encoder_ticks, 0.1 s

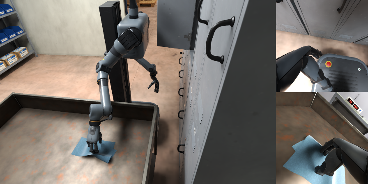R joints -49 -1 51 103 18 -42 35, -72 -655 627, 0 -2 -100, 0 -100 2, 49, tips 17 13 124, 26 79 125, 6 79 125, -13 40 67. L joints -42 16 -21 99 23 -44 45, 153 178 442, -32 -65 -69, -65 -38 65, 96, tips 17 13 122, 29 -106 123, 6 -107 125, -18 -107 121. Torso joints 560. Camera 328 -1198 1501, -18 77 -62, 98 19 -6
1486,2033,2624,3216,2253,1565,2441,49,17,13,124,26,79,125,6,79,125,-13,40,67,1567,2230,1809,3170,2313,1547,2555,96,17,13,122,29,-106,123,6,-107,125,-18,-107,121,560

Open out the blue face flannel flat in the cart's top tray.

1490,2032,2613,3231,2227,1556,2466,63,17,5,124,27,88,125,6,88,125,-13,40,67,1566,2230,1809,3170,2313,1548,2555,96,17,13,122,29,-106,123,6,-107,125,-18,-107,121,560
